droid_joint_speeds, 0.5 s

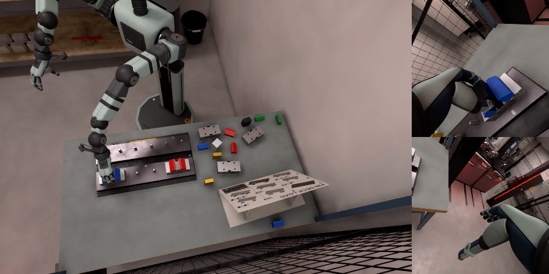R joints 153 19 32 109 38 -9 -9, 539 -159 1178, 0 0 -100, 100 0 0, 81, tips 13 -10 103, 18 89 104, 3 90 105, -11 90 102. L joints 106 -6 -8 49 23 -31 35, 701 281 1001, -1 2 -100, -70 -71 -1, 38, tips 13 -14 104, 18 -64 106, 3 -65 106, -11 -57 102. Torso joints 821. Base. Camera 754 757 2129, -38 -17 -91, -55 83 8

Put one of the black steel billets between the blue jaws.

[0.00, 0.00, 0.00, 0.00, 0.00, 0.00, 0.00, 0.00, 0.000, 0.000, 0.000, 0.000, 0.000, 0.000, 0.000, 0.000, 0.000, 0.000, 0.000, 0.000, 0.05, 0.00, 0.00, 0.03, 0.00, -0.01, -0.01, 0.50, -0.005, 0.050, 0.012, 0.001, -0.031, 0.006, -0.001, -0.021, 0.005, 0.000, -0.003, 0.000, 0.000, 0.000, 0.000, 0.000]
